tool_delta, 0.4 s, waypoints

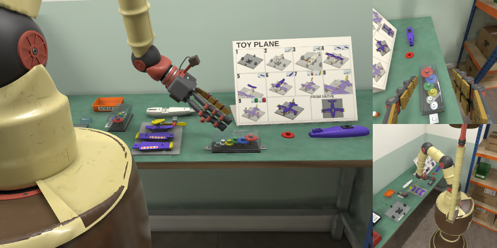R 94 409 911, 78 61 -13, -16 0 -99, 76. Camera 525, -2 43 90, 100 4 0

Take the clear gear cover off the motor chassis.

R492485496512508493500
